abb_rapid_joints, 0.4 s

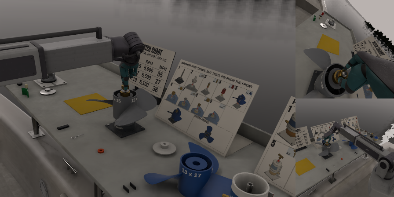R joints 24 92 207 34 -78 -71, 748 -193 1022, 1 -1 -100, 72 69 0, 5, tips 15 29 121, 16 66 123, 7 32 73, -8 28 66, -16 31 57. Torso joints 694. Base. Camera -207 -883 1470, 79 48 -39, 53 -85 4
MoveAbsJ [24.0,92.4,206.6,34.3,-78.2,-70.7], vmax, fine, tool0;
g_MoveTo 4.5;
Set_thumb [15.1,29.1,121.3];
Set_index [15.6,65.5,122.6];
Set_middle [6.7,31.7,72.7];
Set_ring [-8.1,28.0,66.1];
Set_little [-16.3,30.7,57.0];
Set_torso [693.7];
Set_base [0.0,0.0,0.0];

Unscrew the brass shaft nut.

MoveAbsJ [24.3,92.4,218.2,35.5,-81.7,-74.6], vmax, fine, tool0;
g_MoveTo 5.3;
Set_thumb [14.4,28.9,121.3];
Set_index [15.4,66.5,122.6];
Set_middle [6.8,31.7,73.7];
Set_ring [-8.0,28.1,66.5];
Set_little [-16.6,30.9,57.4];
Set_base [0.1,0.1,0.0];
